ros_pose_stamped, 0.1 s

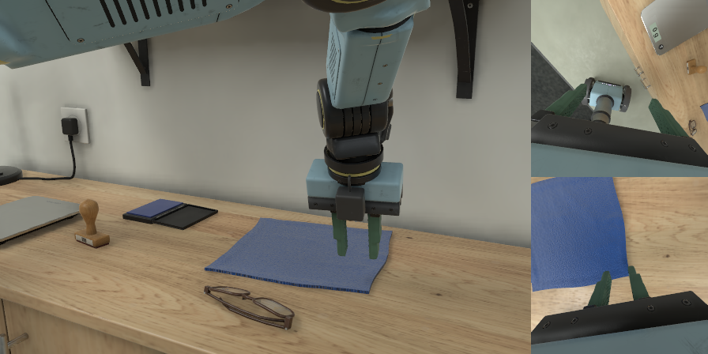R 264 -698 862, 27 -19 -94, -55 -83 0, 31. L 484 -47 1072, 0 0 -100, 0 -100 0, 110. Camera -372 -402 1142, 93 -25 -26, -26 -96 -2
right_pose: {position: {x: 0.2642, y: -0.6978, z: 0.8616}, orientation: {x: 0.944, y: -0.284, z: 0.160, w: 0.050}}
right_gripper: {position: 0.0305}
left_pose: {position: {x: 0.4844, y: -0.0468, z: 1.0721}, orientation: {x: 1.000, y: 0.000, z: 0.000, w: 0.000}}
left_gripper: {position: 0.1100}

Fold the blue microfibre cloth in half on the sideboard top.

right_pose: {position: {x: 0.2637, y: -0.6987, z: 0.8526}, orientation: {x: 0.941, y: -0.292, z: 0.163, w: 0.052}}
left_pose: {position: {x: 0.4844, y: -0.0467, z: 1.0721}, orientation: {x: 1.000, y: 0.000, z: 0.000, w: 0.000}}
